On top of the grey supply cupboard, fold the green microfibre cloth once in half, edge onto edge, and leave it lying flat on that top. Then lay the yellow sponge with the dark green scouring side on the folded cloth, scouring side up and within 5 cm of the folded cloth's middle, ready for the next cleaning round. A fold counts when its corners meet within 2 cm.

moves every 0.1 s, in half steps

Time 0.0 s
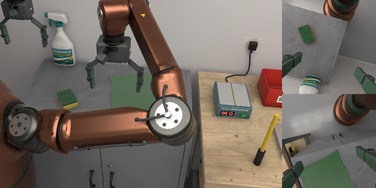C540 R483660450500600500400500510138e522628380 L391661517500600500400500510138e304610501

R500500500500500500460 L500500500500500500460
R514508506505518502460 L518508491504520498460
R538520519514544502460e505536475 L546520479512552496460
R561532528521568505460e507556456 L574532465518580496460
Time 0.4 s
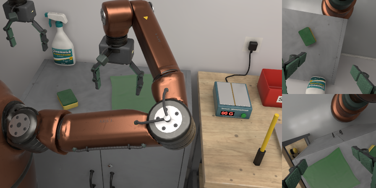C540 R486662452500600504403499524119e522629378 L395663515502600503404501526118e306611501

R575538530525578510460 L591536459523594497460
R578540526527582513460 L597538452525596501460
R576540522526582516460 L592538447528596502460
R573540517527582518464 L590540442527596505464
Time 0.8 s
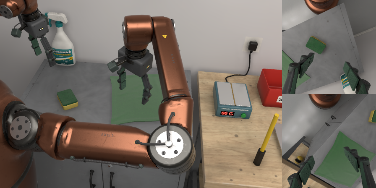C540 R500669457497598520426485565082e522639369 L411670507506598516433492574082e317615503

R572540513526580521500e488568439 L588540438528596506500e572516497
R566542512525578523500 L588542438530594510500e577510493
R562544512524578526500 L585542437531592513500
R555544513524578530500 L579544438533592517500
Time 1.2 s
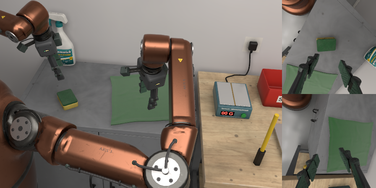C540 R511677459496594535466466588060e519650359 L427677497512595528483474595060e330617502

R549542513523576533500 L572542437534592519500
R545542518523574538500 L564544444535592521500
R542538522524572539500 L560544450537590524500
R548538525523572542500 L559542457538588526500
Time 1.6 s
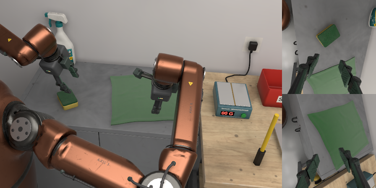C540 R519684462495587549515452586060e515660351 L438684487518590540538457582060e343618499

R557536525524570544500 L563538460538586530500e573486463
R566538525522568549500 L570536461539584534500e579484456
R569538526523566551500 L580536458542582535500
R571538525522564554500e484550490 L586536453544582539500
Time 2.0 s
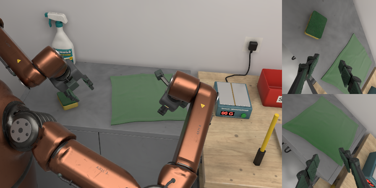C540 R530691467494578562561453564060e512669348 L450691480523583550579454541060e357616492

R572538524523562555500 L589536449545580540500
R574538523522560558500 L589536446544578543500
R574538523521558561500e488548504 L591538446545576545500
R574540523521556564500e491544509 L591538446546574548500
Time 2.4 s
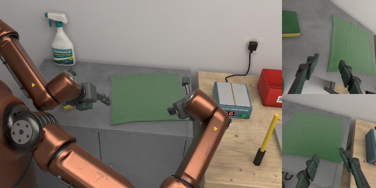C540 R543697471492567574591475532060e510678348 L466698471527575560596474489060e374616478

R573540522521554564500 L591538446549572549500
R559534515517542552500 L571530454539556539500
L542518472522532522500
R512506505 L515506490508512507500
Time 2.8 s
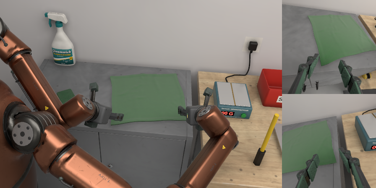C540 R553703473492557582600500510060e509685350 L477703464530568567591501458060e388618462

hold
L496498500
hold
hold
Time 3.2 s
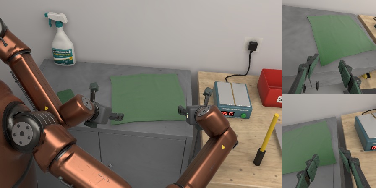C540 R553703474492557582600500509060e509685350 L477702464531568567591500458060e388618462

R497498499500500500500
R496496500
R497496499 L497498499
hold
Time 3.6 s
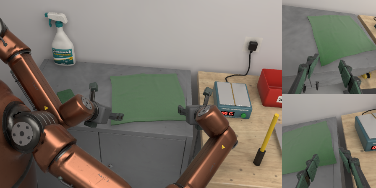C540 R552703474492557582600500509060e509685350 L477702464531568566591500458060e388617462

hold
hold
hold
R492514511500498500472 L504514521500498500472
R487530522 L508530538
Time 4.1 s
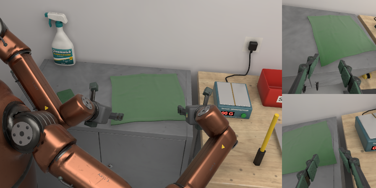C540 R552703474492557582600500510060e509685350 L477703466530568567591500459057e388618462

R483546529500496500500 L509546549500496500500
R487552527500496500500 L510552542
R492554515 L504552527
R495552507 L503550514500498500500
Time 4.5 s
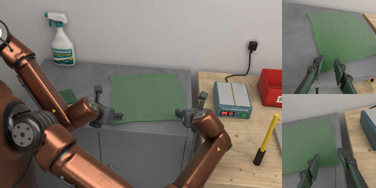C540 R550712478490557581599500512047e509689353 L479712472529568567592500460032e389624464

R498548501 L501548506
R498540501 L501540502
R500524500 L498526501
R497512499
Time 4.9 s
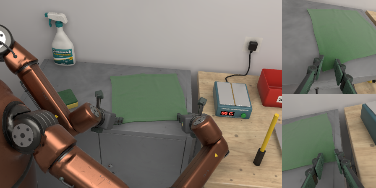C540 R550718479490557582599500512032e507693354 L479718473529568568592500461032e391628463

hold
hold
hold
R496508500498500501490 L502508499498500501490
R493508499497500499490 L504508500498500501490
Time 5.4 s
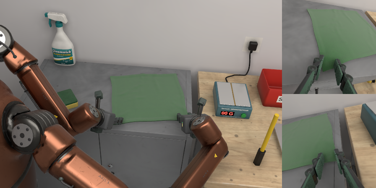C540 R550718479490557582599500512031e507694354 L479718473529568568592500461031e391628463

R490508498497500499490 L507508501498500501490
R490508498497500499490 L507508501499500503490
R492508497498500501490 L506508499499500503490
R495508498498500501492 L504508500499500503491
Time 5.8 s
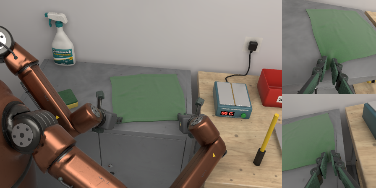C540 R548718479490557582599500512011e507694353 L481718473529568568592500461011e391629462

R499506498498500501494 L502506499498500501494e504498494
L500506500
hold
R500506500
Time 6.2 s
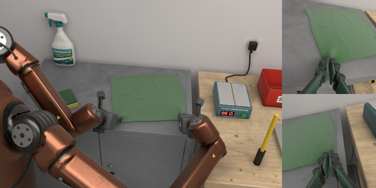C540 R548718478490557582599500512004e507694353 L481718473529568567592499461005e392629462

hold
R500502500 L497502499
R502478499 L496478496499500503490
R504450498 L494450492
R505420497 L494420487
R504402494 L493404486500500500500
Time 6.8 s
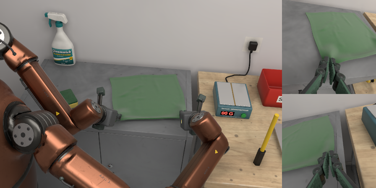C540 R549712478490557581599501512004e508690352 L481712472529568567592500461004e390625462

R503396492499500498500 L495396485
R504392494497500499500 L497394486498500501500
R503392492495500498500 L498392487495500503500e480442496
R503392492490500498500 L498394487491500504500
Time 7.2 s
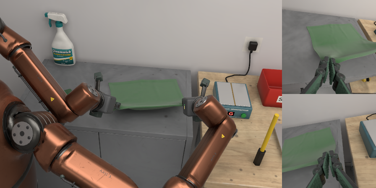C540 R549694477490558581599500512004e512680352 L480694470529569566592500460004e386615463

R500396491487500497500 L498398492489500505500
R500406491486500498500 L500408491487500506500
R499434494 L500438496
R501466497 L498468496
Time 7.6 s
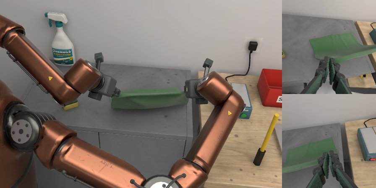C540 R549678475490564576599500512004e516667354 L481678468527574561592500460004e383608463

hold
L500498500500500500500
L498498501
hold
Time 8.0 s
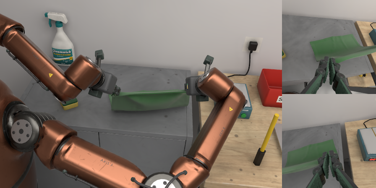C540 R549677475490565576599501512004e516666354 L481677468527575561592500460004e383608463

hold
hold
hold
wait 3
R502520526492498497500 L498522523495496503500
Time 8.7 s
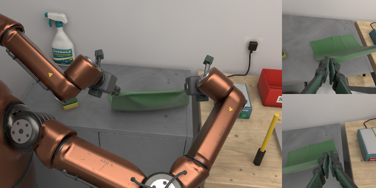C540 R549677475490565576599501512004e516666354 L481677468527575561592500460004e383608463

R501542555487496496500 L499542547487494506500
R499560583480496496500 L497560571482494509500
R495564594478498496500 L495564580479496508500
R491558594478498496500 L490562579478498509500e484542544
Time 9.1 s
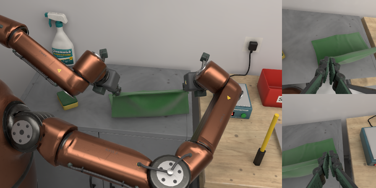C540 R549686487489572569599501515004e521660364 L481685478522581555593500463004e382614468

R486552592477500494500 L488556575478500509500
R486552592478500496500 L487554578478500509500
R485552590478502496500 L487556578478500509500
R487550578482502496500 L487554569481500507500
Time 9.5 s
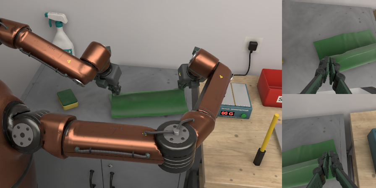C540 R546695503490581558599501516004e525647382 L480694491517588544593500463004e380621474

R487544564485500496500e492396591 L488550557485500505500
R489540550489500496500e476370590 L490544547488500504500
R496536542491500496500e458352599 L492542542493500504500
R499538538493502495500e452374602 L491540540493500504500
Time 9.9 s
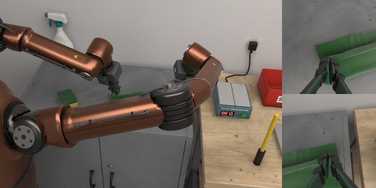C540 R544702512491586551599501516004e522626398 L478702500515592536593500463004e379629478

R500538536494502496500e457416597 L492540538495500503500
R500544536494502496500 L495542538493500504500
R496542533495502498500 L495540534495500503500
R498530523 L495530525
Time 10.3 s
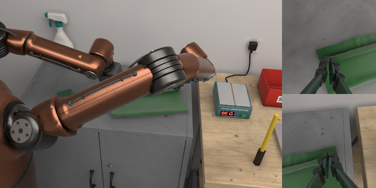C540 R544709518492588547599501515004e516615414 L478709506513594532593500463004e380634479

R497514513
hold
hold
hold
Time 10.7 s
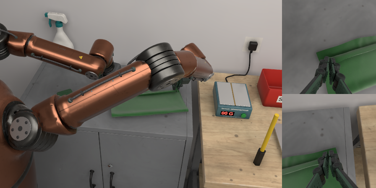C540 R544711520493588546599500515004e515615417 L477711507513594532593500463004e380636479

R503500501500500500536 L496500502500500500540
R504498500 L494500501500500500540
L493498499500500500540
R500494500 L496494500500500500540
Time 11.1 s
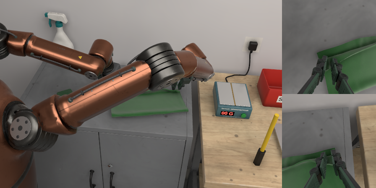C540 R545711520493588546599501515019e515616417 L477711508513594532593500463019e379636480

R497476499 L500476500500500500540
R495452498 L502452499500500500540
R495430494502498499500e501488484 L499434498500502500540e496460493
R500420487e502484463 L488428495503504501540
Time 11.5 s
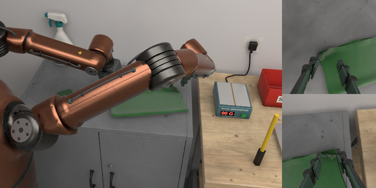C540 R544705520493588547599500515040e515614415 L477705508513594532593500463054e379632479

R513426471504492500500e517508440 L467438487508512498540
R524436454507486501500e539552413 L445448478511520495540
R529454441511480504500 L428464473514526493540e396446565
R530466436511480504500 L422474474513528491540e393454562
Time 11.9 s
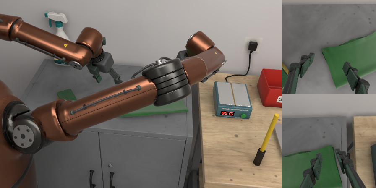C540 R547693514489586550598500522040e520620402 L470695505519591536589500454090e368621486

R536472433512480505500e540642420 L417482477515530490539e393466558
R546468421513478504500e524618432 L406486482517534489500
R548462409514474506500 L392490485518540487500
R550454403516472505500 L385498493519542484500
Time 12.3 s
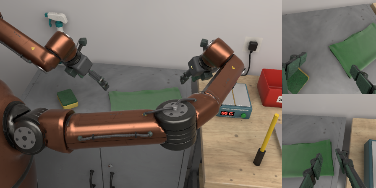C540 R555688502480581555594500534040e526642389 L455692501533585541578500437125e348615496

R550454403515470508500 L381510499516542483500
R549454411515472508500 L384522504516540483500
R547458416513472509500 L387528507514540484500
R543460420513474507500e501492511 L394538506513538482500
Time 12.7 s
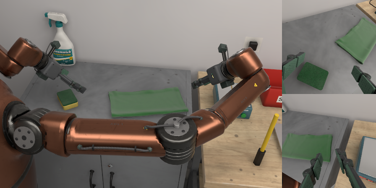C540 R563681486468575558587500549040e526649385 L435695502551577539560500420128e320620505

R539466429510476506500e498484519 L404538505510532484500
R525476452506484504500 L435530504505522488500
R513486476504492503500
hold
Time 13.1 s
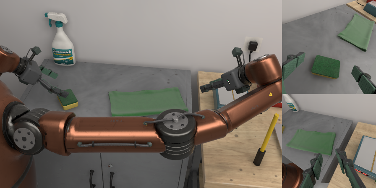C540 R568676477459571558582500558040e526647388 L422700503562570534548500412128e299630507

L502502499
hold
L501506502500500500496
L513528507
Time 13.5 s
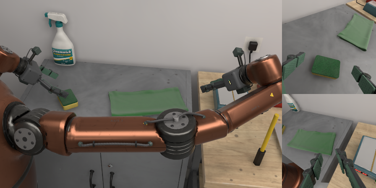C540 R568676476459571558581500558040e526647388 L422700503562571533547500412127e299630507

L526552512500498500500
L525570510
L515574508
L503570501
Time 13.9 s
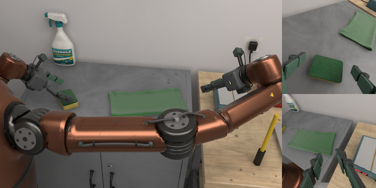C540 R569677476459571558582500558040e526647388 L426710504562571534548500412124e304639509

L499560498
L497538499
hold
hold
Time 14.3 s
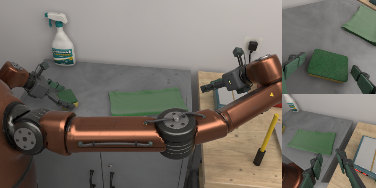C540 R569676476459571558582500558040e526647388 L426718504562571534548500412124e304647509

hold
L500500500500500500460
L500500500
hold
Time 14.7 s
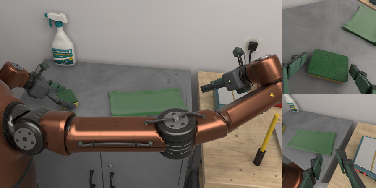C540 R569676476459571558582500558040e526647388 L426718504562571534548500412113e304647509

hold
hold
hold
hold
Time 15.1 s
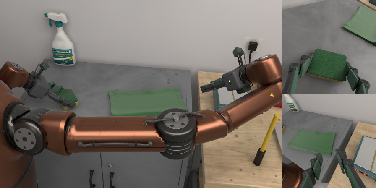C540 R569676476459571558582500558040e526647388 L426718504562571534548500412085e304647509

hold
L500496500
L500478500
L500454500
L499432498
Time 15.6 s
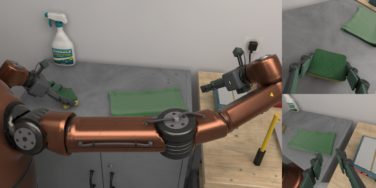C540 R569676476459571558582500558040e526647388 L426715504562571534548500412085e304644509

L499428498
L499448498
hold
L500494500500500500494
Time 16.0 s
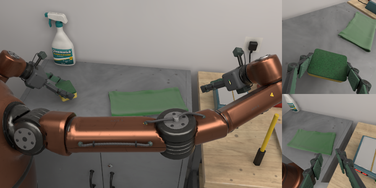C540 R569676476459571558582500558040e526647388 L426706504562571534548500412089e303635508

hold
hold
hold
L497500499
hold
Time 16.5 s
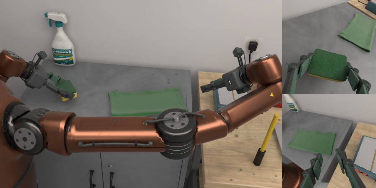C540 R569676476459571558582500558040e526647388 L426706504562571534548500412087e303635508

hold
hold
L506498499
L541494502
L580490503500498500500
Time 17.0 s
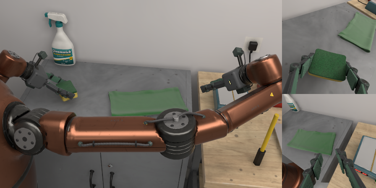C540 R568676476459571558582500558040e526647388 L428705504562571534548500412084e305635508

L612488505500496500500
L624488503500494500500
L626488502500494500500
L624488503
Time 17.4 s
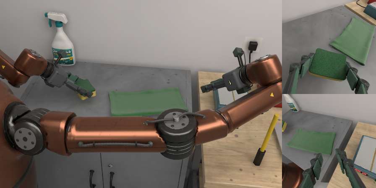C540 R569677476459571558582500558040e526647388 L448704505561571535550500414084e325633507

L625490505500496500500
L627492504502496499500
L629496503502496499500
L629496503501496497500
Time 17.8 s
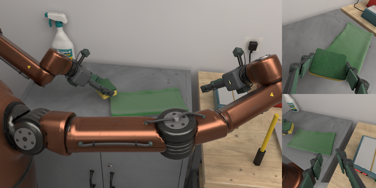C540 R569676476459571558582500558040e526647388 L470703506560571537553500415084e346633502

L630498505501496497500
R498498501 L630500505
L625510505
L616520505502498499500
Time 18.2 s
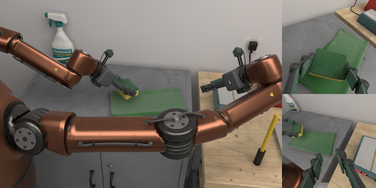C540 R569676477459571558582500558040e526647388 L492703506559571538554500416084e366636492

L602534503
L586542502
L564550502
L541552502
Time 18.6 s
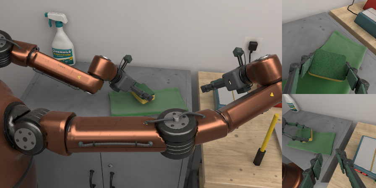C540 R569676477459571558582500558040e526647388 L508710507559572538555500416084e381645479

L519540502
hold
hold
hold
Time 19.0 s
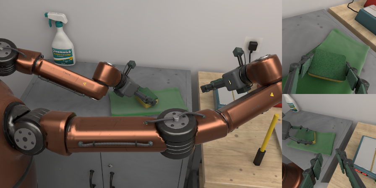C540 R569676477459571558582500558040e526647388 L511715507559571539555500416084e384650476

hold
hold
hold
L498500501500500500531
hold
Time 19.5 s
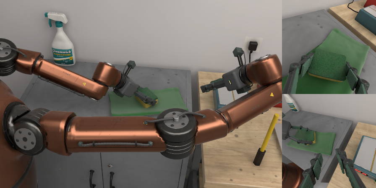C540 R569676476459571558582500558040e526647388 L511715507559571539555500416087e384650476

hold
L500498500
hold
hold
